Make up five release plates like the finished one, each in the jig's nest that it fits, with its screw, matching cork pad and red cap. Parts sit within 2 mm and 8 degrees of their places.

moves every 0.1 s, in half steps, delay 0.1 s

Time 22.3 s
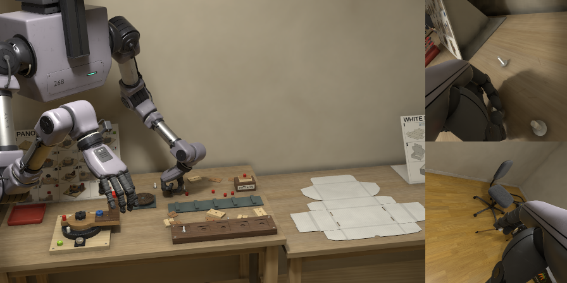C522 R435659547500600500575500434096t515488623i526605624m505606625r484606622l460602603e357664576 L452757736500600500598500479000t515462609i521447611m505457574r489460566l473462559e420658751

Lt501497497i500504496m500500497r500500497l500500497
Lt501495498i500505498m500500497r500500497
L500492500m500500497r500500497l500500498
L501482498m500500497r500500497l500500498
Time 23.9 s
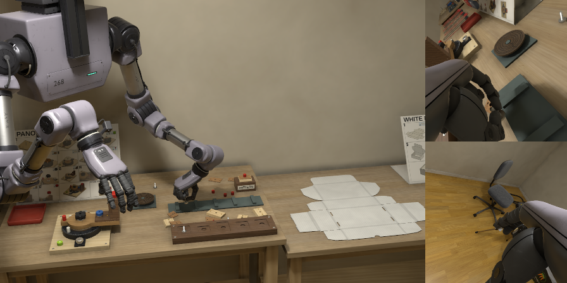C522 R435659547500600500575500434096t515488623i526605624m505606625r484606622l460602603e357664576 L470748695500600500600500505000t515462608i521447610m505456563r488457556l472460551e432670726

L540500407500484500500
L539498406500484500500
L536496407500484500500
L532496417498486499500
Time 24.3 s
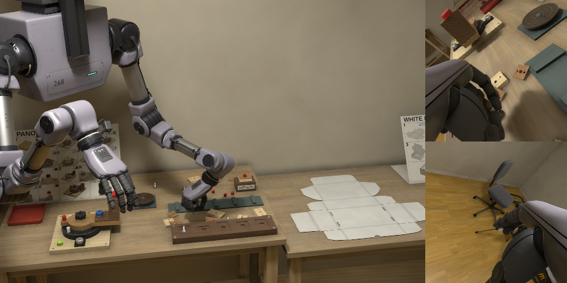C522 R435659547500600500575500434096t515488623i526605624m505606625r484606622l460602603e357664576 L479748675500600500599500517000t515462608i521447610m505456563r488457556l472460551e439672709

L528498431498486499500
L525502445500486500500
L516508463501488498500
L510512476501490498500
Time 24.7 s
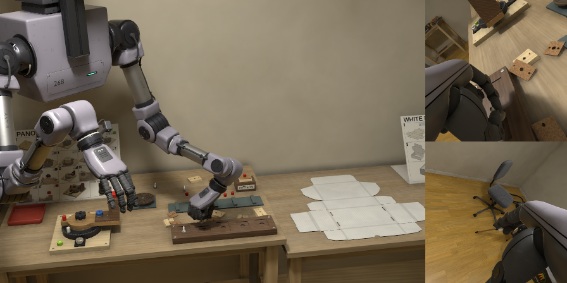C522 R435659547500600500575500434096t515488623i526605624m505606625r484606622l460602603e357664576 L484748662500600500596500527000t515462608i521447610m505456563r488457556l472460551e444671698

L505510489
hold
L500500500498500499500
hold
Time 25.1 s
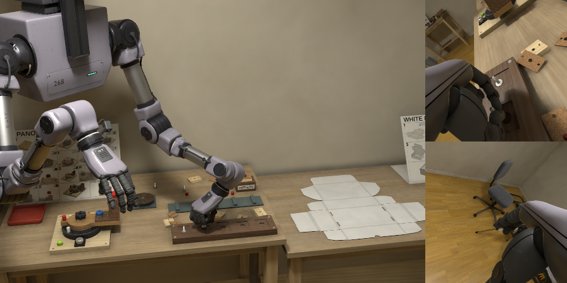C522 R435659547500600500575500434096t515488623i526605624m505606625r484606622l460602603e357664576 L485749659500600500595500530000t515462608i521447610m505456563r488457556l472460551e444671697

hold
L502506501
L502512501
L502514501
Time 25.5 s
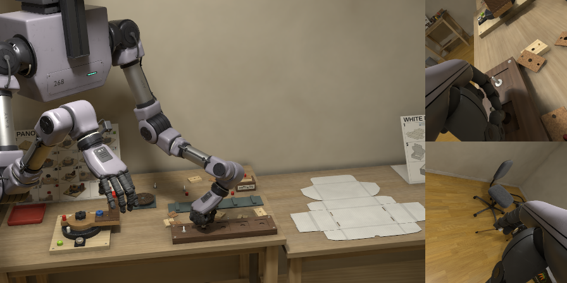C522 R435659547500600500575500434096t515488623i526605624m505606625r484606622l460602603e357664576 L485750659500600500595500530000t515462608i521447610m505456563r488457556l472460551e445671697

L500510500t503494498i499507495
L497508501
L497506501
L498506499
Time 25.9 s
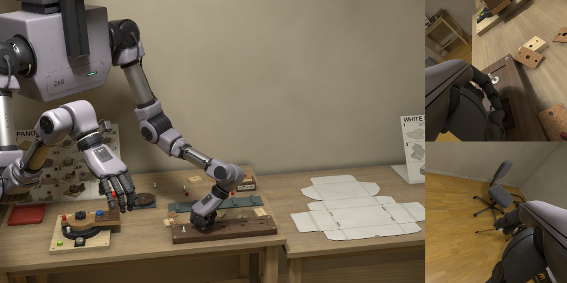C522 R435659547500600500575500434096t515488623i526605624m505606625r484606622l460602603e357664576 L485753659500600500595500530000t516462608i521447610m505456563r488457556l472460551e445671696

L500506500t502495498i500506496
Lt501498499i500502499
L502500501t499500500i500499500
L502496501t500501500
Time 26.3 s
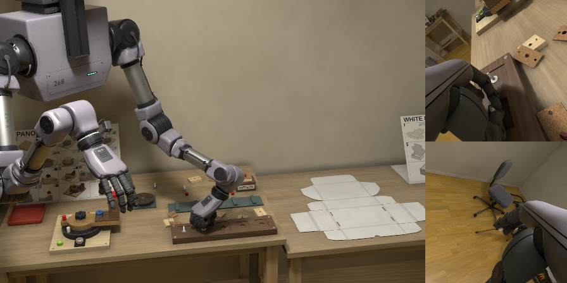C522 R435659547500600500575500434096t515488623i526605624m505606625r484606622l460602603e357664576 L485753659500600500595500530000t516462608i521447610m505456563r488457556l472460551e445671696

L500494500i500499500
Lt500502500i500499500
Lt500504500i500497500
Lt500505500i501493500m500501503r500501503l500501502
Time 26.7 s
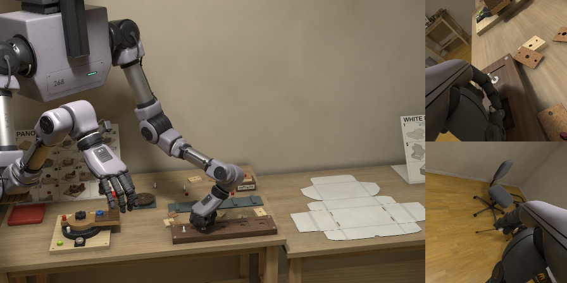C522 R435659547500600500575500434096t515488623i526605624m505606625r484606622l460602603e357664576 L485753660500600500595500530000t515464609i521446610m505456563r488457556l472460551e445671696

Lt500503500i500494500m500500506r500503506l501502505
Lt500501500m500500506r500503507l501502506
L500498500m500500506r500501506l500501505
L500490500m500501505r500500504l500500504
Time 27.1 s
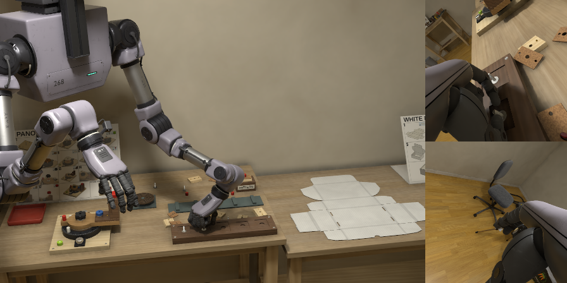C522 R435659547500600500575500434096t515488623i526605624m505606625r484606622l460602603e357664576 L485752659500600500595500530005t515468609i522439610m505456569r489460562l473462556e445671696

L500482500i500501499m500500504r500500503
L502474501
L501474503i500500499m500500501
L497482512500504500500
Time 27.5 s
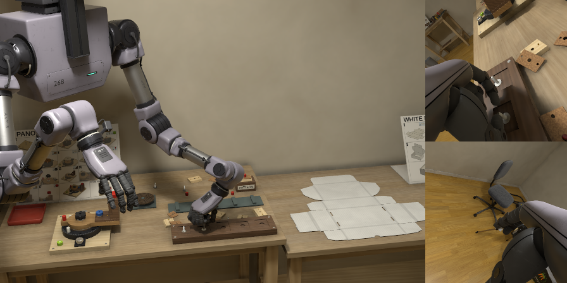C522 R435659547500600500575500434096t515488623i526605624m505606625r484606622l460602603e357664576 L485748660501600500595499530005t515468609i522440609m505456574r489460566l473462559e444671698

L490494527499510502500
L488502547499512502500
L486502564500514500500
L482502583502516501500
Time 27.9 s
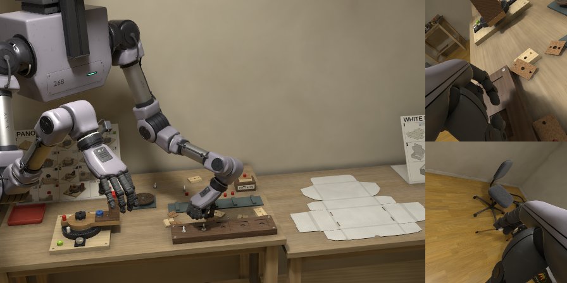C522 R435659547500600500575500434096t515488623i526605624m505606625r484606622l460602603e357664576 L483747667500600499597500523005t515468609i522439609m505457574r489460566l473462559e441672706

L476504593502516501500
L473502601500516500500
L474500599500514500500
L474500599500514500500
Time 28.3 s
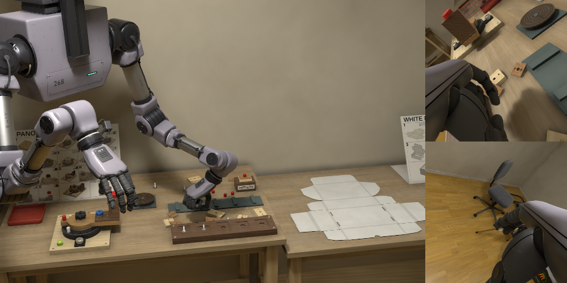C522 R435659547500600500575500434096t515488623i526605624m505606625r484606622l460602603e357664576 L478747687500600500599500512005t515468609i522439609m505457574r489460566l473462559e437670723

L473500601500516500500
L473500601500516500500
L478500601500516500500
L477498599499514502500
